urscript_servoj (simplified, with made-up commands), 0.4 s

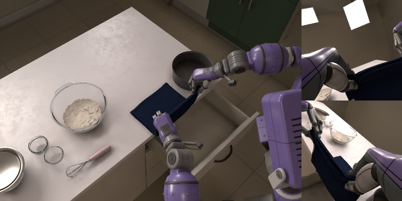R joints 85 132 -48 131 105 -41 27, 355 -417 1077, 16 11 -98, 97 -21 14, 0, tips 16 38 125, 23 53 127, 3 52 126, -13 47 122. L joints 107 6 -73 96 -134 34 -131, 483 -278 1077, 7 -68 -73, -50 61 -61, 1, tips 14 -38 126, 20 -54 127, 5 -54 126, -12 -49 120. Torso joints 375. Camera 510 310 2047, 3 -57 -82, -100 -5 0
right: servoj([1.4892, 2.2975, -0.8411, 2.2925, 1.8278, -0.7112, 0.4713])
right: rq_move(255)
right: set_thumb([0.016, 0.038, 0.125])
right: set_index([0.023, 0.053, 0.127])
right: set_middle([0.003, 0.052, 0.126])
right: set_ring([-0.013, 0.047, 0.122])
left: servoj([1.8659, 0.1062, -1.2660, 1.6785, -2.3433, 0.5986, -2.2885])
left: rq_move(253)
left: set_thumb([0.014, -0.038, 0.126])
left: set_index([0.020, -0.054, 0.127])
left: set_middle([0.005, -0.054, 0.126])
left: set_ring([-0.012, -0.049, 0.120])
set_torso([0.375])

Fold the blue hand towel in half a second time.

right: servoj([1.4177, 2.2457, -0.8946, 2.2525, 1.7292, -0.6570, 0.5326])
right: set_thumb([0.019, 0.066, 0.112])
right: set_index([0.019, 0.033, 0.118])
right: set_middle([0.004, 0.043, 0.122])
right: set_ring([-0.012, 0.047, 0.121])
left: servoj([1.8063, 0.0708, -1.2947, 1.5996, -2.4124, 0.5313, -2.3111])
left: rq_move(255)
left: set_thumb([0.018, -0.070, 0.112])
left: set_index([0.019, -0.035, 0.119])
left: set_middle([0.005, -0.044, 0.121])
left: set_ring([-0.012, -0.050, 0.121])
